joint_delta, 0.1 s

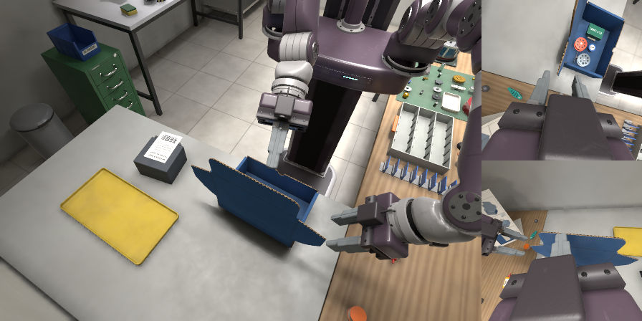R joints -26 7 48 86 29 -23 -20, 580 16 323, 84 20 -51, 23 -97 -1, 0. L joints 11 60 -1 66 -143 -64 68, 602 177 225, 7 -53 -84, -99 -14 1, 45. Torso joints 782. Base. Camera 857 102 710, -52 -29 -80, -49 87 0

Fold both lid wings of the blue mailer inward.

R523555475441487529494500 L492624445327465349527500 B500500500
